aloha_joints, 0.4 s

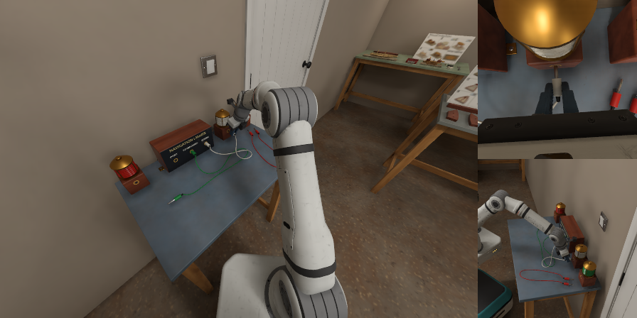R joints -16 38 79 18 46 -44, 714 236 58, 25 30 -92, 76 -65 0, 14. Torso joints 380. Base. Camera 5 156 565, 71 5 -70, 7 -100 0
[-0.277, 0.655, 1.376, 0.306, 0.800, -0.772, 0.12, 0.380, 0.000, 0.000, 0.000]

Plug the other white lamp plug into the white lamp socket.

[-0.298, 0.705, 1.293, 0.298, 0.817, -0.740, 0.00, 0.380, 0.000, 0.000, 0.000]
